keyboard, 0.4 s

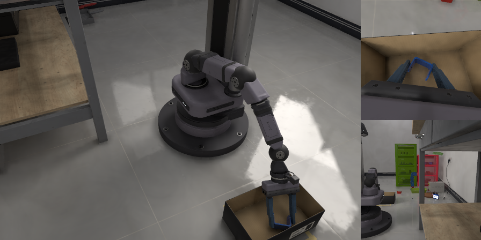R 392 1037 600, 10 83 -54, -98 0 -18, 75. Camera 1073, 0 66 76, 100 0 0

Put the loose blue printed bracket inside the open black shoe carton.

> z20
